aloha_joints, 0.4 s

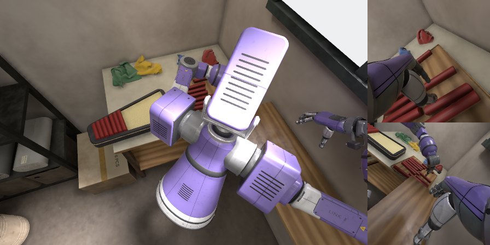R joints 69 93 -16 125 125 -79 -24, 330 -270 372, 0 0 -100, 47 88 0, 96, tips 15 -12 123, 21 106 124, 4 106 125, -13 107 122. L joints 103 31 -97 98 48 -99 121, 538 152 113, 0 0 -100, -61 -79 0, 18, tips 15 -24 124, 15 -70 125, 6 -43 74, -10 -40 66. Torso joints 454. Base. Camera -229 -63 1006, 41 30 -86, 60 -80 0
[1.800, 0.546, -1.690, 1.717, 0.839, -1.734, 2.118, 0.18, 0.015, -0.024, 0.124, 0.015, -0.070, 0.125, 0.006, -0.043, 0.074, -0.010, -0.040, 0.066, 1.201, 1.628, -0.271, 2.173, 2.187, -1.382, -0.411, 1.00, 0.015, -0.012, 0.123, 0.021, 0.106, 0.124, 0.004, 0.106, 0.125, -0.013, 0.107, 0.122, 0.454, 0.000, 0.000, 0.000]

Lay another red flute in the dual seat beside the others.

[1.734, 0.506, -1.737, 1.644, 0.782, -1.660, 2.153, 0.19, 0.016, -0.024, 0.124, 0.015, -0.069, 0.125, 0.006, -0.044, 0.074, -0.010, -0.040, 0.066, 1.200, 1.630, -0.273, 2.173, 2.188, -1.380, -0.413, 1.00, 0.015, -0.012, 0.123, 0.021, 0.106, 0.124, 0.004, 0.106, 0.125, -0.013, 0.107, 0.122, 0.454, 0.000, 0.000, 0.000]
